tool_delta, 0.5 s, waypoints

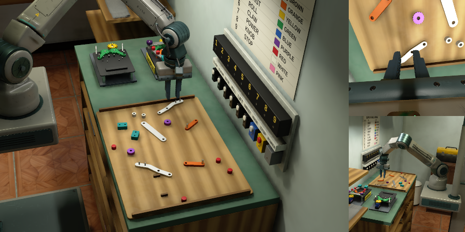R 27 948 1374, -1 100 0, -97 0 -25, 22. Base. Camera 1038, 2 60 80, 100 -3 0

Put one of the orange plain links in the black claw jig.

R592472533501500505501 B500500500
